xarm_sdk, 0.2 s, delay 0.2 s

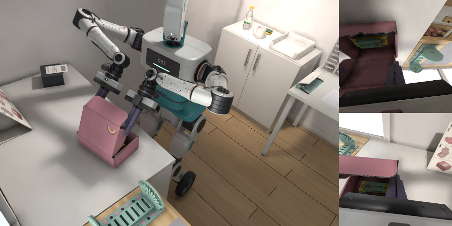R 518 -84 156, 72 0 -69, -2 -100 -2, 2. L 510 113 158, 71 7 -70, -11 99 -2, 2. Base. Camera 1056 665 973, -63 -40 -67, -61 79 10
right.set_servo_cartesian([518.0, -84.5, 156.4, -178.3, -46.0, -2.2])
right.set_gripper_position(13)
left.set_servo_cartesian([510.1, 113.0, 157.5, -178.6, 45.8, -172.8])
left.set_gripper_position(13)
base.move(0.0, 0.0, 0.0)

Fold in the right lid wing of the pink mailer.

right.set_servo_cartesian([538.3, -84.1, 109.2, -171.5, -71.5, -8.5])
right.set_gripper_position(0)
left.set_servo_cartesian([530.2, 114.2, 109.5, -171.1, 71.3, -166.3])
left.set_gripper_position(2)
base.move(0.1, -0.1, 0.0)
